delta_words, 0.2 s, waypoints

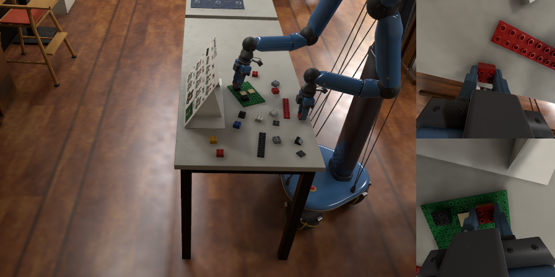R 193 1158 1699, -20 97 -9, -41 0 91, 31. L 501 1181 1481, 0 100 0, -12 0 99, 30. Base. Camera 1203, 2 67 74, 100 -4 0

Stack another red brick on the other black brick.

R right 1 near 1 open 15 L right 0 close 30 B500500500
